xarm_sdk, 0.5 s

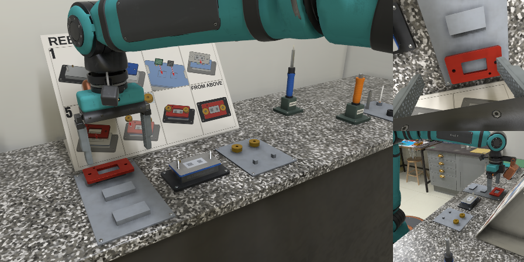R 627 376 967, 0 0 -100, -28 96 0, 104. Camera 80 338 1228, 90 -19 -40, -22 -97 -3
arm.set_servo_cartesian([627.2, 376.4, 966.9, -179.8, 0.1, -163.6])
arm.set_gripper_position(807)

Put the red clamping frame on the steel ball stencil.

arm.set_servo_cartesian([632.3, 403.8, 950.6, -180.1, 0.3, -163.6])
